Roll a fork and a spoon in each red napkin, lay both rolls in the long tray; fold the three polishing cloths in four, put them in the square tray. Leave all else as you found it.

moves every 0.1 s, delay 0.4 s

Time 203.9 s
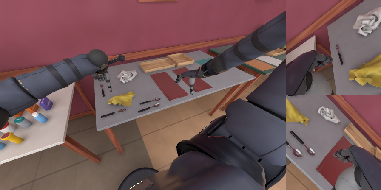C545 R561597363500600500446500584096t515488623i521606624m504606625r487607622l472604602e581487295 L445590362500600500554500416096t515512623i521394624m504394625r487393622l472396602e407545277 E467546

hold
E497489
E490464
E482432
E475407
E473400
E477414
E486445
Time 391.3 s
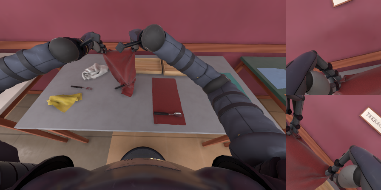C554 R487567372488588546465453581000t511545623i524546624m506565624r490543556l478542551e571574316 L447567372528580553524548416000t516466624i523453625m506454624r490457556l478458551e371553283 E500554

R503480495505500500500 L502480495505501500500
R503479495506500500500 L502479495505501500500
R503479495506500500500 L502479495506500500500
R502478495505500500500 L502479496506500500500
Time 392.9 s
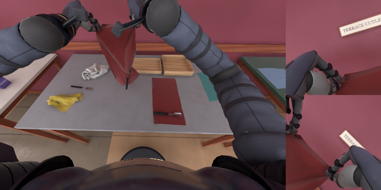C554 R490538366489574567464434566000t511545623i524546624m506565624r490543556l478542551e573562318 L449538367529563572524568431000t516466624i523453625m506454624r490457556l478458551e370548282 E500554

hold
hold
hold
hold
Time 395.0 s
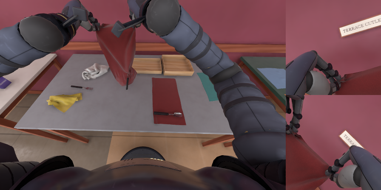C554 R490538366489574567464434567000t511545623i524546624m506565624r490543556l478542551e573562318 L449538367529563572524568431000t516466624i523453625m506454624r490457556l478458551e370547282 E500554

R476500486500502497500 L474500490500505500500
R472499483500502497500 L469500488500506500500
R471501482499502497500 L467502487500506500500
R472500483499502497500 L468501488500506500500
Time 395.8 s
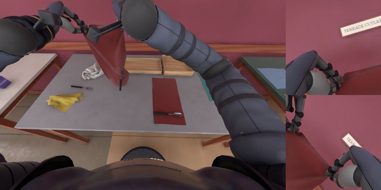C554 R478538359494574567464436568000t511545623i524546624m506565624r490543556l478542551e560557320 L436539362535563569518568429000t516466624i523453625m506454624r490457556l478458551e362549263 E500554

R473500483499502497500e477464494 L467502488500506500500e498499467
R473500482499502497500e476465492 L469504489499505499500e500501472
R473502483499502497500e474466489 L477514492497502498500
R474506484498502497500e476470488 L484525496495500496500
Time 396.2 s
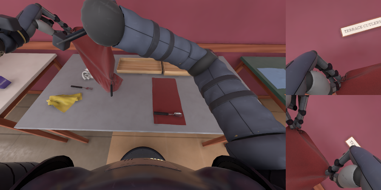C554 R465538351500575566462439569000t511546623i525546624m506565624r490543556l478542551e546549320 L422539357541563566511568428000t516466624i523453625m506455624r490457556l478458551e359550246 E500554

R481515486497501497500e481478489 L492532499492499496500
R488524489495501498500e488485492 L499532501492498496500
R493529492494501499500e492488494 L509528506492497498500
R498530495493502499500e496489495 L517525511492497500500
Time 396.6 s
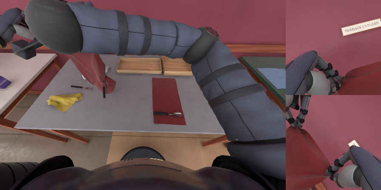C554 R452539344505576565462441571000t511546623i525547624m506565624r490543556l478542551e535534317 L409542353546563562508567426000t516466624i523453625m506455624r490457556l478458551e358550234 E500554

R506528500493502500500e505490498 L521523514493498501500
R514526506493502501500e514491501 L522522514494498502500
R520524510493502501500e519498505 L523520514494498502500
R522523510494502502500e520508508 L523520514493498502500
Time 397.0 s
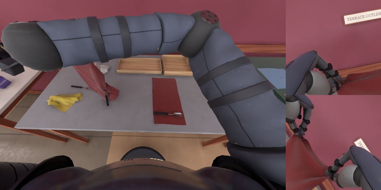C554 R446549338510579560462447576000t511546623i525546624m506565624r490543556l478542551e529527313 L409556353548568556514557419000t516466624i523453625m506455624r490457556l478458551e358550233 E500554

R521523510494502502500 L522521515493498502500
R521523511494502501500e521521511 L522521514494498502500
R521523511494502502500 L521521514494498502500
R521523511494502502500 L522521514493497502500
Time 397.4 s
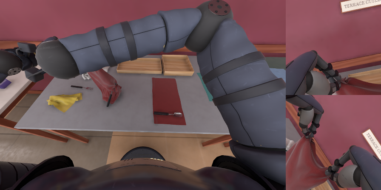C554 R451562340511585551465455582000t511546623i525546624m506565624r490543556l478542551e533524313 L418566359545574550515549414000t515466624i523453625m506455624r490457556l478458551e359551245 E500554

R521523511494503501500 L522520514493497502500
R521523510494503501500 L522520514494498502500
R521523510494502502500 L521522514494498502500
R520523511495502502500 L520523514494497503500e514505530
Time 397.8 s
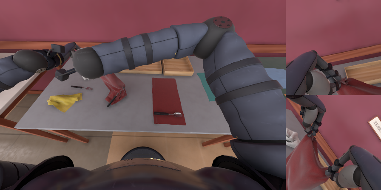C554 R460572344510590543468462587000t511546623i525546624m506565624r490543556l478542551e543532318 L427576365542580544516541410000t515466624i523453625m506455624r490457556l478458551e361553259 E500554

R519524512496503501500 L520522514494496503500e516504530
R519524512496503501500 L520523513495495503500e518506530
R519524512496502502500 L519523513495495503500e519506529
R518524513496502502500 L519522514494496503500
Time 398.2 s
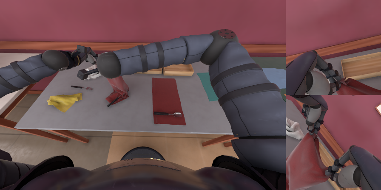C554 R469583349509593534473469591000t511546623i525546624m506565624r490543556l478542551e553539320 L437586371538585537519532407000t515466624i523453625m506455624r490457556l478458551e366556273 E500554

R518524513496503501500e516511499 L520522514494496503500
R519525512496503501500e516511499 L520523514495496503500
R518524512496502502500e516512498 L519523514495496503500
R518525512496502502500 L520524514494496503500
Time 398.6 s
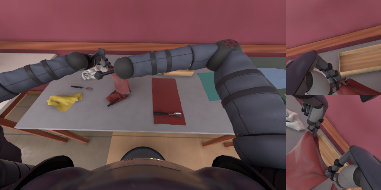C554 R478594354508596528477475594000t511546623i525546624m506565624r490543556l478542551e561546320 L445596377532590531524524406000t515466624i523453625m506455624r490457556l478458551e374558286 E500554

R518524512496502501500 L520524514494496503500
R518524512496502501500 L519523514495495503500
R517526511496502502500 L518524513495494503500
R516527511496501502500 L517525513495494503500
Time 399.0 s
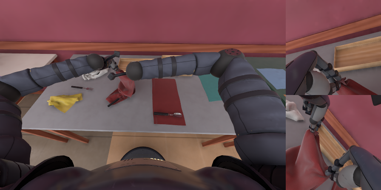C554 R486606359507597521481480596000t511546623i525546624m506565624r490543556l478542551e568552320 L454607383526593525529517406000t515466624i523453625m506455624r490457556l478458551e384561298 E500554

R516527511496500502500e511511496 L517525513496494503500
R515527510496500502500e510510496 L517526513496493503500e534508515
R515527510496500502500e508512496 L516526513495493503500m499503499
R514528510496500502500e506514496 L516525513496494503500
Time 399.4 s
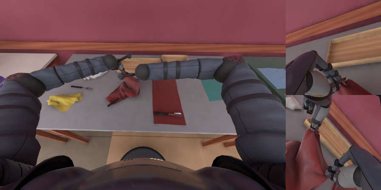C554 R494616364505599515485486598000t511546623i525546624m506565624r490543556l478542551e574558318 L462618389520596518535510407000t515466624i523453625m506455624r490457556l478458551e397565307 E500554

R512529510497500503500e505514496 L514527511496496503500
R509528508497500503500 L511528509497498503500
R506522506 L506522507498499502500
R503515503499500501500 L503514504499499501500
